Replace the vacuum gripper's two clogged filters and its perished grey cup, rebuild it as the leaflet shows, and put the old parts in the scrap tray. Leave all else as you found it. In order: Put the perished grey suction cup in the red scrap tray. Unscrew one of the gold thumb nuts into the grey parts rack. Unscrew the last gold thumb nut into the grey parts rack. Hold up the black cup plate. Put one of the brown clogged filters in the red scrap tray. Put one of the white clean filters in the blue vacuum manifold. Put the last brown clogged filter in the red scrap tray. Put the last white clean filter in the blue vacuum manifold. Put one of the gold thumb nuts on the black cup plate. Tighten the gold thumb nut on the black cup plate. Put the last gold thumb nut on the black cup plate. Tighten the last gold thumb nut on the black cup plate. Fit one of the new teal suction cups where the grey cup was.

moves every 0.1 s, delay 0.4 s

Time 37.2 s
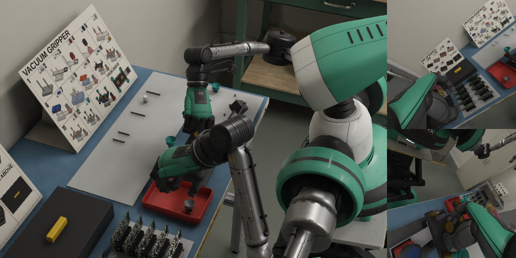C542 R510766544483599500509501400028t516526624i524569625m507569625r490540563l479539557e575741618 L499706436500600500593501464034t515477624i524429625m507429625r490460566l479461560e546728388

Re498502499
Rt500504500i500496500m500495500
R501500500500496500500t500502499i500500499m500499499
R501500501500479500500t501507498i500498499m500497498r500500498l500500498
R501500502500459500500t501511497i499496499m499495498r500500497l501500497
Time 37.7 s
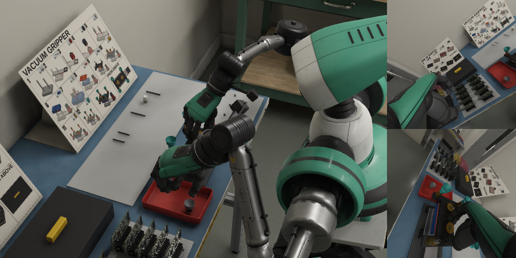C542 R510766544488599512429500430026t515527624i524568625m507568625r491540566l479539560e581736623 L500705436499600500593501464034t515477624i524429625m507429625r490460566l479461560e546728388

R500499502500449500500t501512497i499494499m499494498
R500499502499445500500t501512496i499492498m500493497r499500497l501501497
R499499502499443501500t500514496m500492497r499500497
R499499501499443501500t500513496m500493497l500500498e466503475
R499499500500458500500t500506498i499496499m500497499r501500500l500499500
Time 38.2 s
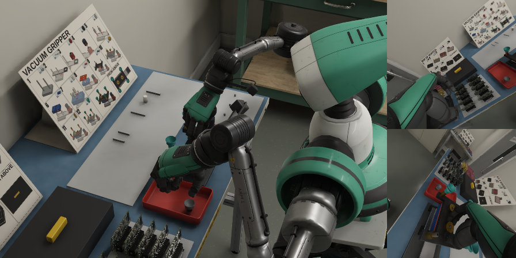C542 R510766544485599509453501412021t515530624i524567625m506566625r491540564l479539558e581738623 L500705436499600500593501464034t515477624i524429625m507429625r490460566l479461560e546728388

R500499500500481500500t500499500i500501500m500501500r501500502l500500501
R501499500501511500500r500500502
R501499499501538500500t500499500i500502500m500502500
R502500499501553500500t500499500i500503500m500503500e533494525
R502500498501557500500t500499500
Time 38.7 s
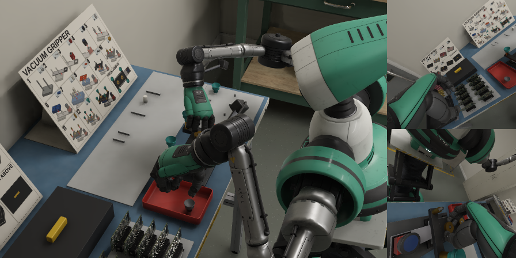C542 R510766544485599492545499411020t516531624i524566625m506565625r490540561l479539555e568742613 L499705436499600500593501464034t515477624i524429625m507429625r490460566l479461560e546728388

R501499498500556501500t500499500i499500500
R500499497500554501500t500498500i500499500l501500501
R500499498500546501500t499502500i500498500m500497500r500500503l500499503
R500499499500526501500t499503500i501496500m500496500
Rm500496500l500500502
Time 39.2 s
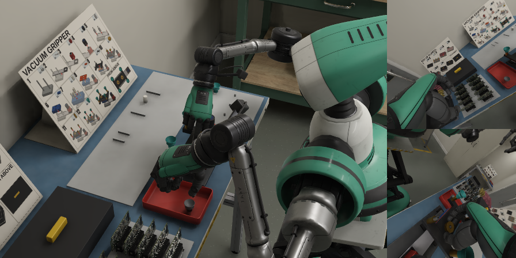C542 R510766544484599504482501402026t516528624i524570625m506569625r490540563l479540556e578740621 L500705437499600500593501464034t515477624i524429625m507429625r490460566l479461560e546728388

R500500500500500501500t500498500i500496500m501500500
R500500500500492501500t501503499i499500500m500498499
R501500501500472500500t501510497i499498499m500496498r500500498l500500498
R501500502500455500500t501512497i499496499m500494498r500500497l501500497
R499499503499447500500r500500497
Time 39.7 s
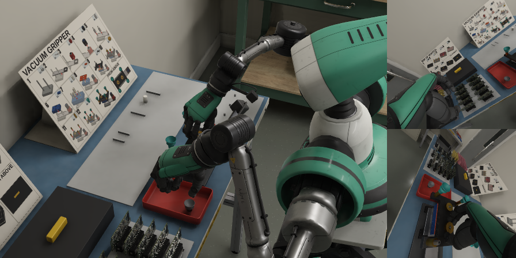C542 R510766544489599513428501431023t515529624i524566625m506566625r490540566l479539559e581736623 L500705436499600500593501464034t515477624i524429625m507429625r490460566l479461560e546728388

R499499502499445500500t500512497i499494499m500493498r500500497l501501497
R499499501499443500500t499513496i499492498m500492497r500500497
R498499501499444500500t499511497i499494498m500493498
R499499500499463500500t500504499i500498499m500498499r500500501l500499501
R500499499500489500500t500499500i500501500m500501500
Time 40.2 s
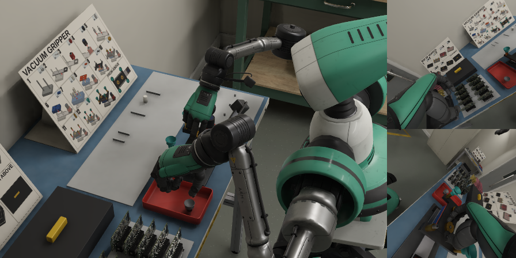C542 R510766544483598505477501403020t516531623i523566625m506566625r490540563l479539557e580740622 L500705437499600500593501464034t515477624i524429625m507429625r490460566l479461560e546728388

R501499499501520499500i500502500m500502500
R501500499501544499500t499499500i500503500m500502500e528495522
R501500499501555500500t500499500m500503500
R502499498500557500500i500502500
R501499497500556501500t500498500m500501500r500500501
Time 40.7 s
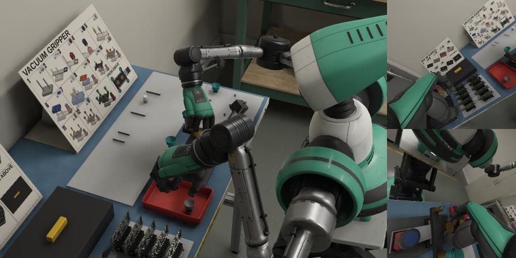C542 R510766544485598491547500412022t517530624i524566625m507566625r490540562l479539556e568743613 L499706436499600500593501464034t515477624i524429625m507429625r490460566l479461560e546728388

R500500497500555501500t498498500r500500503l500500503
R500499498500540501500t498503500i500496500m500495500r500500504l500500504
R500499499500518501500t499503500l500500503e498501499
R500500500500503500500i500496500m500495500
R500500500500498500500t500499500i500501500m500499500
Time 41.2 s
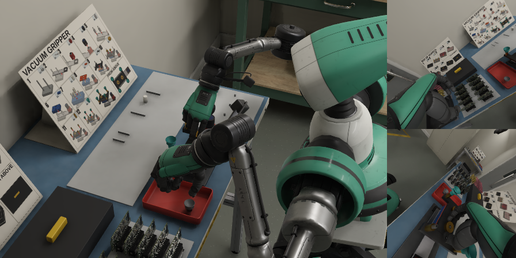C542 R510766544485599508457501410027t517528624i524570625m507570625r490540562l479539556e581738623 L500705437499600500593501464034t515477624i524429625m507429625r490460566l479461560e546728388

R501500501500485500500t501506499i500498500m500497499r500500499l500500499
R501500502500465500500t501512497i499495499m499494498r500500497l501500497
R501500502500451500500t501514496i499493498m499493497
R500500502499446500500t501514496i499492498m500492497r500500497l501501497
R499499502499444500500r500500497l501500497
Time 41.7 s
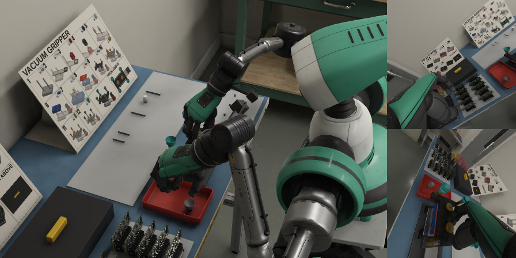C542 R510766544488599512429500430023t515528624i524567625m507566626r490540566l479539560e580737622 L500705436499600500593501464034t515477624i524429625m507429625r490460566l479461560e546728388

R499499502499443500500t500513496
R499499501499451501500t500508498i499495499m500495498l500500499e469500477
R500499500500473501500t500501500i500499500m500499500r500500501l500500501
Rt500499500i500501500m500501500r500500502
R500500500501500500500t500499500i500502500m500502500
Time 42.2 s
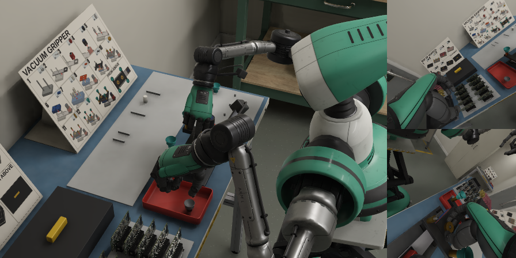C542 R510766544483599499506500400020t516531624i524566625m506565625r491540562l479539556e575742619 L500705436499600500593501464034t515477624i524429625m507429625r490460566l479461560e546728388

R500500500t500499500i500502500m500502500l500500501
Rt500498500i500503500m500502500
Ri500501500
hold
R501500500500509500500t499498500m500501500r500500501l500500501
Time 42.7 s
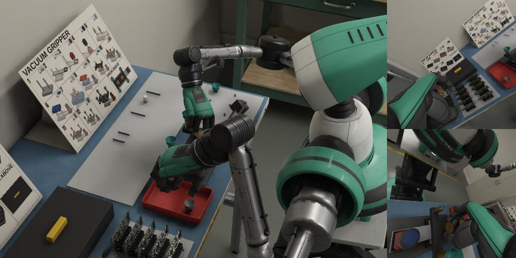C542 R510766544485598492549500413023t516529624i524568625m506567626r491540563l479539556e567742612 L500705436499600500593501464034t515477624i524429625m507429625r490460566l479461560e546728388

R501500499500531500500t499498500r499500502l500500502
R501500499500550500500t499497500
R502499499500556500500r500500502l500500502e533490523
R502499498500556500500
R501499497500556501500
R500499497500551501500t500502501i500497500m500496500
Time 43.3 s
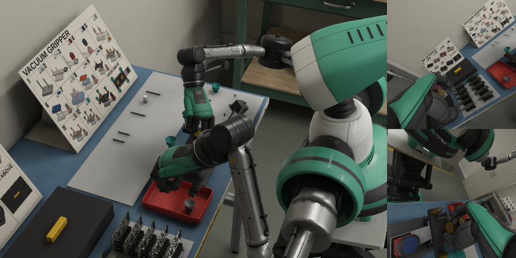C542 R510766544484599495529500404028t515526624i524569625m506569626r491540564l479539557e571743615 L499706436500600500593501464034t515477624i524429625m507429625r490460566l479461560e546728388

R500499498500531501500t500504501i500495500m500494500e497499499
R500499500t500505500i500494500
Rt500502499i500499499m500499499
R500500501500495500500t501506498i499498499m500497498r499501499l500500499
R501500501500476500500t501512497i499495498m500493497r500500497l500500497
